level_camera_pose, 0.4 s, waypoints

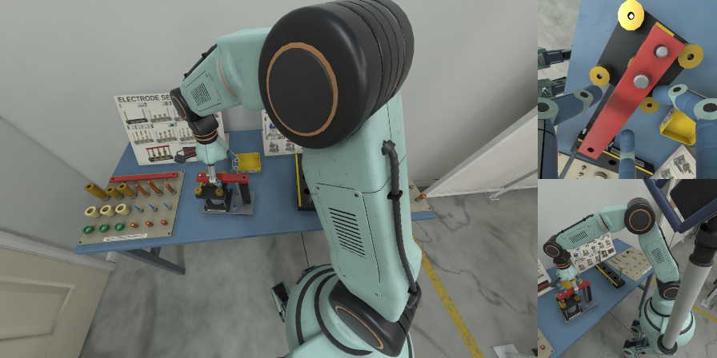R -159 480 362, 5 99 -9, 3 9 100, 61, tips 0 -38 147, 33 20 147, -33 19 146. Base. Head -24 54. Camera 1520, 0 81 58, 100 0 0
R460620341505599491503509600061t500500500i500500500m500500500 B500500500 E500500

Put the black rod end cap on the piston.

R463609341505599491504509600060i501500499m501500500
